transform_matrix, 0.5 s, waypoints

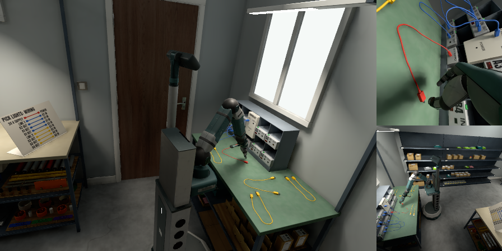R 609 176 67, 30 -27 -91, 69 73 1, 22, tips 15 21 124, 15 72 126, 7 43 74. Base. Camera -506 -831 918, 44 79 -41, 89 -45 10
matrix: -0.661 0.686 0.304 0.609 0.630 0.727 -0.273 0.176 -0.409 0.011 -0.913 0.067; gripper: 0.022; thumb: 0.015 0.021 0.124; index: 0.015 0.072 0.126; middle: 0.007 0.043 0.074
base: 0.000 0.000 0.000

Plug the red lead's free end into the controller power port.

matrix: -0.602 0.767 0.222 0.614 0.728 0.642 -0.241 0.161 -0.328 0.016 -0.945 0.014; gripper: 0.021
